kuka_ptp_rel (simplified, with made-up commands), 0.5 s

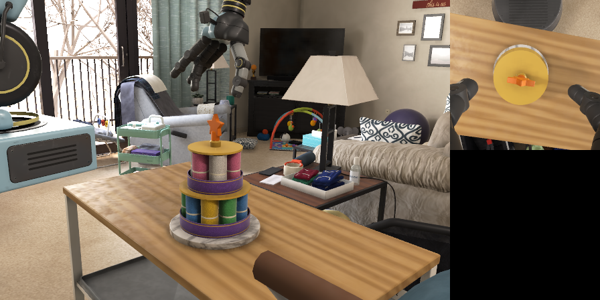R joints 10 18 3 111 -1 69 -93, 549 -68 381, -31 4 -95, 7 100 2, 120, tips 0 -74 176, 30 125 157, 0 69 178, -30 125 157. Torso joints 555. Camera -226 -736 473, 75 61 -24, 64 -77 1

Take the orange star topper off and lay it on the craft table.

PTP_REL {A1 -0.06, A2 13.91, A3 -0.75, A4 -12.73, A5 0.72, A6 15.53, A7 3.16}
GRIP(89.9)
SET_thumb({thumb_x 0.0, thumb_y 11.0, thumb_z 0.2})
SET_middle({middle_x 0.0, middle_y -11.6, middle_z 0.0})
